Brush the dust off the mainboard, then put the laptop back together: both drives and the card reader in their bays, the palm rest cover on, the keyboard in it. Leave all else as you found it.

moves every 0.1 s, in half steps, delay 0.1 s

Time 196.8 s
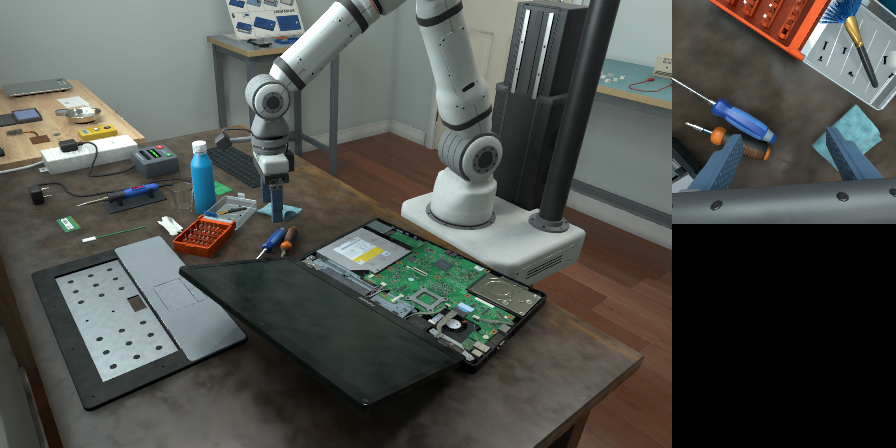C529 R469625484500600500474500596081e541513510

R503496530500534498500
R503498530500534498500
R503498530500532500500
R503496530500532500500
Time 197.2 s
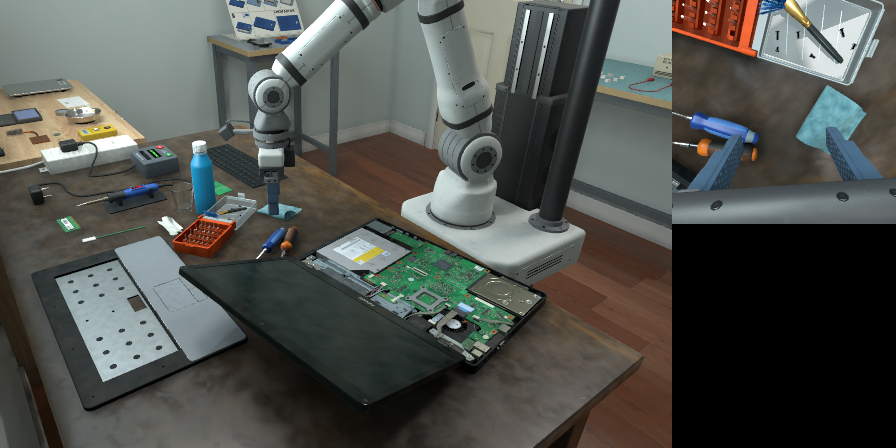C529 R470624491500600499499501600081e543512513

R503496530502532500500
R503498530502532500500
R503498530500532500500
R503498530500532500500
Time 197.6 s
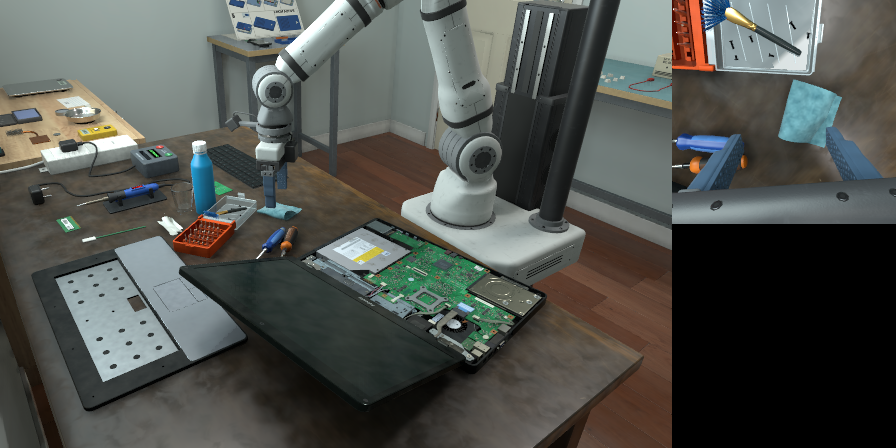C529 R471623497500600500523500597081e544511515

R501500528500530500500
R502506522500524500500
R502514518500518500500
R503518512500510500500
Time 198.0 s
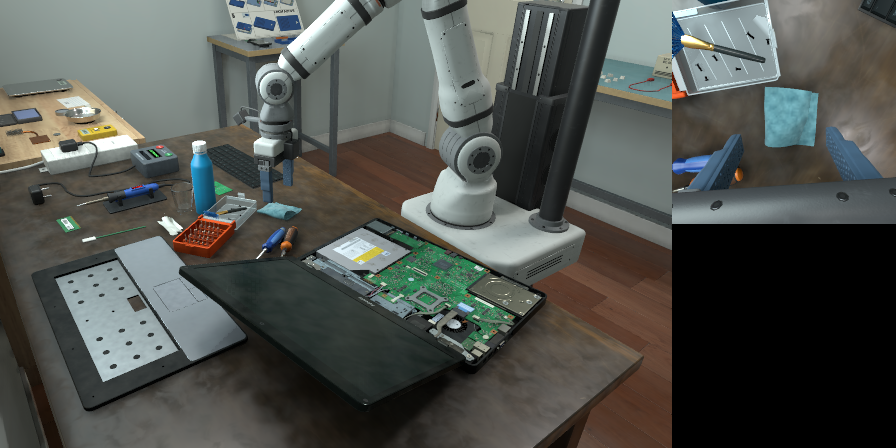C529 R471625502500600500541500591081e544511517

R501518506500504500500
R500514502
R500510502
R500506500
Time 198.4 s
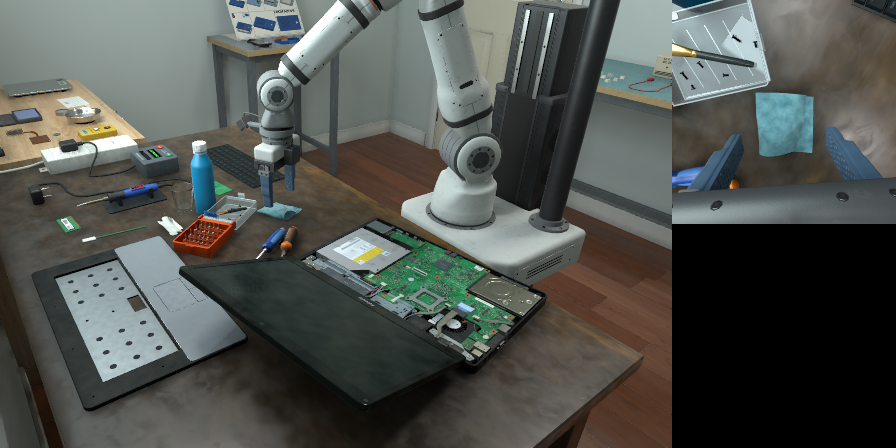C529 R471628503500600500543500590081e543512517

hold
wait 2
R500500500500500500476
R502502498
R504504496
